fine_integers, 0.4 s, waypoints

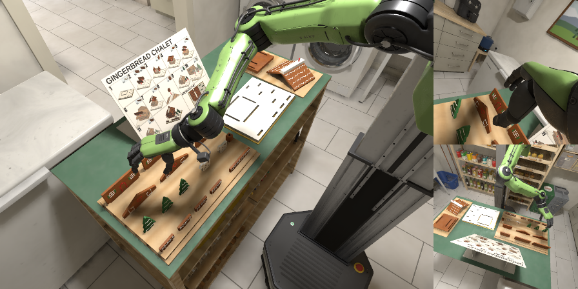R 420 -536 206, 23 -20 -95, 65 -70 30, 67, tips 15 6 125, 21 88 126, 4 88 125, -12 89 122. Base. Camera 632 -133 836, -49 -39 -78, -62 79 -1
42036,-53580,20599,26578,10508,2026,6690,1502,585,12477,2095,8772,12560,416,8779,12520,-1225,8854,12154,0,0,0

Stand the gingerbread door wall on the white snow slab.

42542,-55453,20133,27019,9069,1818,5613,1563,1622,12431,2092,8149,12559,417,8295,12522,-1224,8519,12154,12,0,4
